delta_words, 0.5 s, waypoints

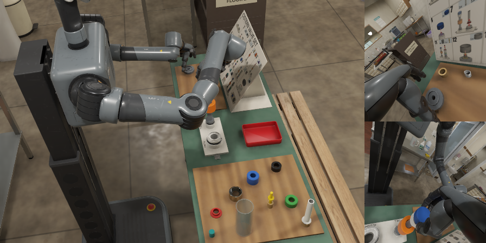R 21 1064 1277, 0 100 0, -84 0 53, 35, tips 17 19 123, 26 71 125, 6 69 124, -14 42 56. L -68 1252 1673, 0 100 0, -39 0 -92, 96, tips 17 13 122, 29 -106 123, 6 -107 124, -13 -41 67. Base. Camera 1310, -5 70 71, 100 8 0

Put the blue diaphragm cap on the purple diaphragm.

R down 2 near 1 cw 2 close 15t501523495i499488497m500490496r500499501 L right 0t500500500i500500500m500500500r500500500 B500500500
